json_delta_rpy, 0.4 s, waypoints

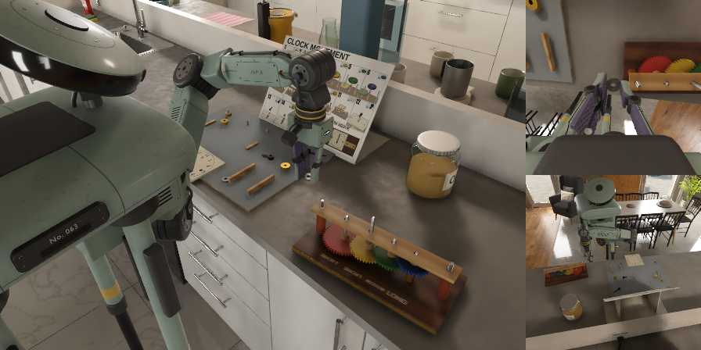R 500 -194 165, 0 1 -100, -2 -100 -1, 21. Base. Camera -116 -616 719, 59 54 -60, 65 -76 -5

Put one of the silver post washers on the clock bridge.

{"arm": {"position": {"x": -22.3, "y": -54.5, "z": -11.1}, "rotation": {"roll": -0.6, "pitch": 0.0, "yaw": 0.0}, "grip": 0.10}}
